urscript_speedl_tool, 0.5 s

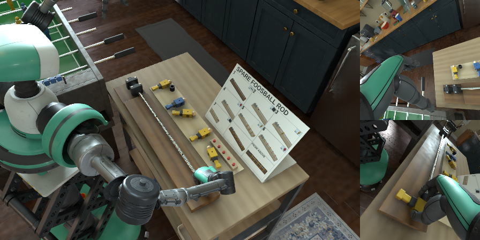R 78 1055 544, -2 100 -1, -50 0 87, 28, tips 15 17 124, 15 76 126, 6 43 73, -10 40 64, -22 39 56. L -254 620 1083, 0 100 0, -60 0 -80, 96, tips 15 12 123, 21 -106 124, 4 -106 125, -13 -107 122, -28 -104 102. Base. Camera 1890, 0 77 64, 100 0 0

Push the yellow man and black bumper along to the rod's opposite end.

speedl(in_tool([0.005, 0.227, -0.004, 0.01, -0.03, -0.23]), a=5) # right
rq_move(182) # right
set_thumb([0.000, 0.000, 0.000]) # right
set_index([0.000, 0.000, 0.000]) # right
set_middle([0.000, -0.001, 0.003]) # right
set_ring([0.000, 0.000, 0.002]) # right
set_little([0.000, 0.000, 0.004]) # right
speedl(in_tool([0.000, 0.000, 0.000, 0.00, 0.00, 0.00]), a=5) # left
rq_move(0) # left
set_thumb([0.000, 0.000, 0.000]) # left
set_index([0.000, 0.000, 0.000]) # left
set_middle([0.000, 0.000, 0.000]) # left
set_ring([0.000, 0.000, 0.000]) # left
set_little([0.000, 0.000, 0.000]) # left
set_base([0.000, 0.000, 0.000])
